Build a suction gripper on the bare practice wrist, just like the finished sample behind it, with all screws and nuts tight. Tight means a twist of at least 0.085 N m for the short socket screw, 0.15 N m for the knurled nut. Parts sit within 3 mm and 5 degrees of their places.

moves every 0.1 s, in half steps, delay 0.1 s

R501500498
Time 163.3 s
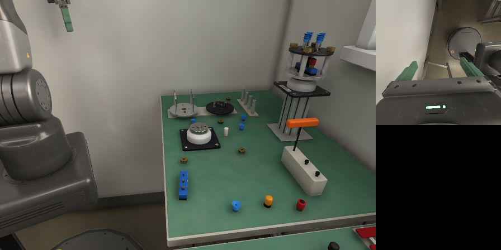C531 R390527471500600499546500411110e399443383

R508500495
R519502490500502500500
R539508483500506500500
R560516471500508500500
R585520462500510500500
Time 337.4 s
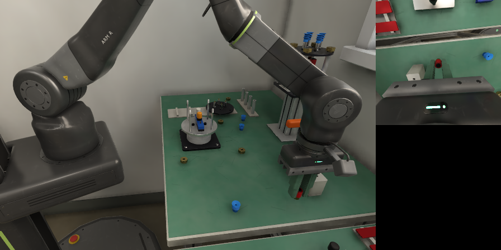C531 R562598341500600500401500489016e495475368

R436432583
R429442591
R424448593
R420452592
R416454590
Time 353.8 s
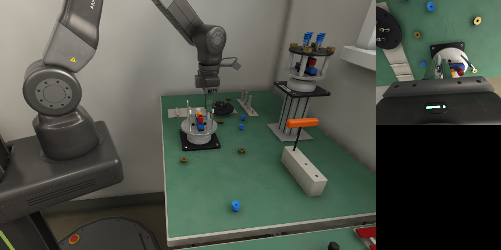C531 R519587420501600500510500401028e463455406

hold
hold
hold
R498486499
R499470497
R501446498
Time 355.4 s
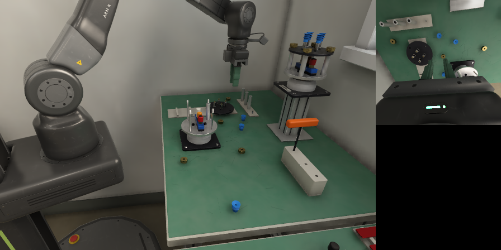C531 R548575449500600499511499401026e475467419

R582558572
R578556566
R569550561
R551542545
R532532529
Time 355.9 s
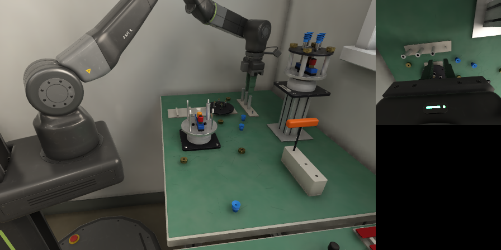C531 R567590466500600499511499401026e491491432

R514520514
R503512503
R498506499
R496502499
hold
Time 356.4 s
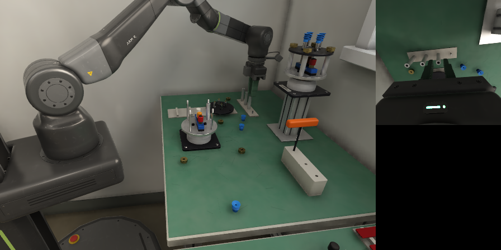C531 R569593468500600500511500401026e492494433

R498500499
hold
hold
hold
R496502499
R494508498
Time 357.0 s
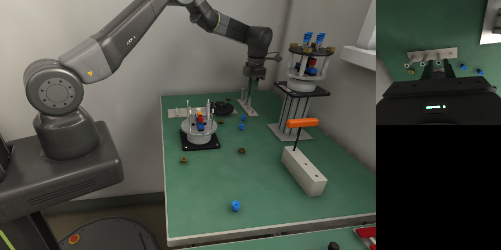C531 R569594468500600500511500401026e492494433

R494518498
R496524499
R496522499
R497516497499500502474
R497510497
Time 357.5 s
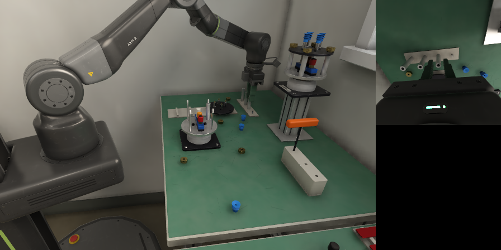C531 R568599468500600499511499401026e493497434

hold
hold
hold
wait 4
R498494499
R498490499
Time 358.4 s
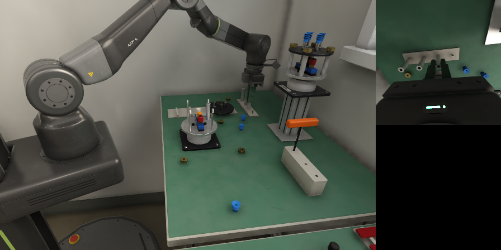C531 R568600468499600499511499401013e494497434

R498480499
R496470499
R490458488
R478448473
R462438447
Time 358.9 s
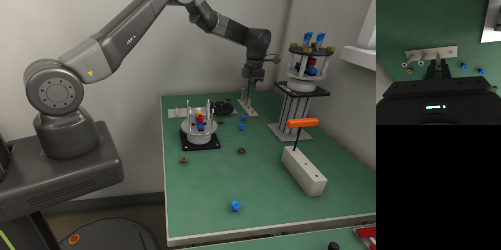C531 R567592466500600499511499401013e490490431

R447436424
R439438413
R437444414
R433448410
R430448407
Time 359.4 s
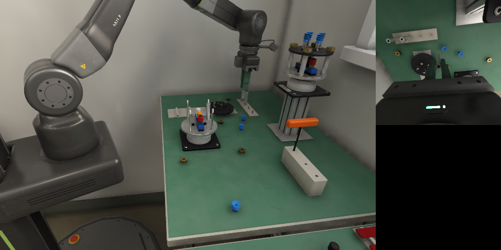C531 R552576445500600500511500401013e476466416

R429450406
R430454409
R429460406
R427468406
R428478408
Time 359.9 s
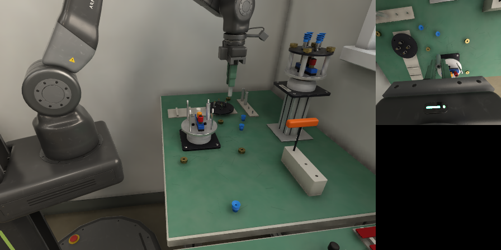C531 R533564420500600500511500401013e458451399

R433490417
R451504437
R471514459
R488514481
R498510493500500500500
